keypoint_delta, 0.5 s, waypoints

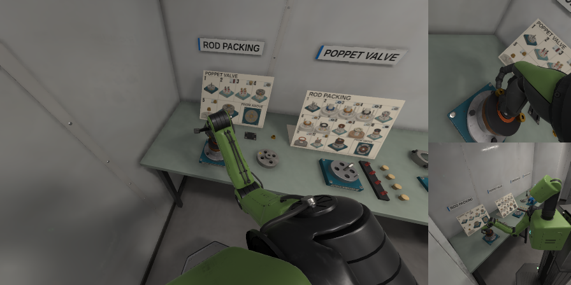R -16 521 491, -1 100 2, -16 -2 99, 2, tips 9 34 107, 27 57 108, 7 45 69, -10 42 62. Base. Head -26 49. Camera 629, 0 75 66, 100 0 0

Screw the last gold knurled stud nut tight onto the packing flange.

R499501501500500503502500494t511508495i494494496m500500500r500500499 B500500500
